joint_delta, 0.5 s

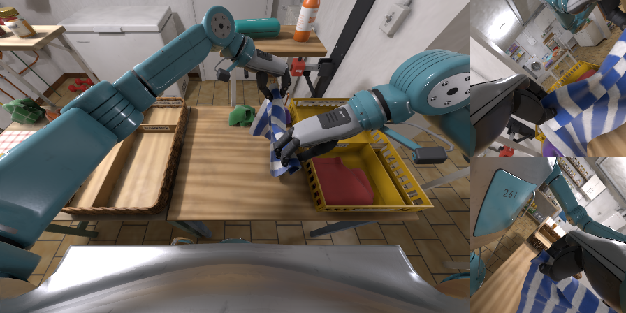R joints 55 57 -37 137 103 -71 -20, 306 -123 287, -1 18 -98, 0 98 18, 3, tips 16 41 122, 22 58 125, 5 60 125. L joints 81 5 -63 65 98 -62 -41, 523 -118 287, 1 -30 -95, 0 95 -30, 4, tips 15 -39 123, 20 -58 125, 4 -57 125. Torso joints 338. Base. Head 0 57. Camera 127 0 580, 54 0 -84, 0 -100 0

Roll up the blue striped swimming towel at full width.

R489358363486286508584497t501510496i499492497m500496499 L438592494563487480463496t501487495i500510497m501505498 B500500500
